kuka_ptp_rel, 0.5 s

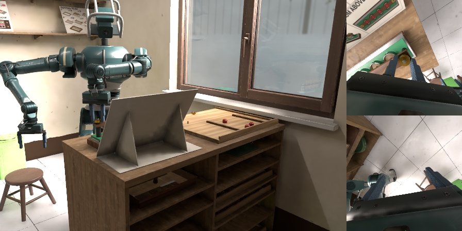R joints 47 82 -91 117 -118 55 -136, 281 -380 683, 0 0 -100, 0 -100 0, 110. L joints 91 -4 -91 38 -89 91 31, 591 2 907, -1 1 -100, -20 -98 -1, 33. Torso joints 337. Base. Camera 1866 144 1244, -96 14 -25, 15 99 2

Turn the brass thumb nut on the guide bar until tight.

L: GRIP(26.6)
